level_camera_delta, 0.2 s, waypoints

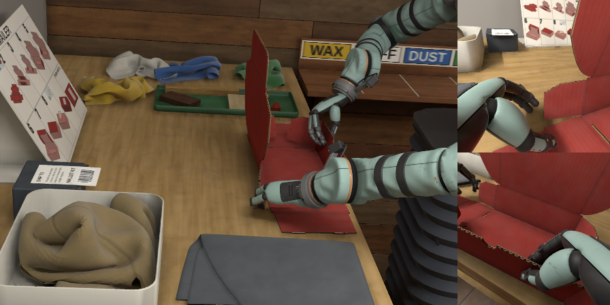R 263 598 1470, 9 87 -49, -99 5 -9, 0, tips 13 35 104, 18 44 105, 3 46 105. L 133 610 1185, -2 67 74, 100 -5 7, 44, tips 13 -11 105, 18 -68 105, 3 -68 105. Base. Camera 645, 3 40 92, 100 -7 0

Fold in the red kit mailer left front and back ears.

R500499499500500500500t503529483i499485493m501489495 L488509523500499500501t500500500i500500500m500500500 B500500500
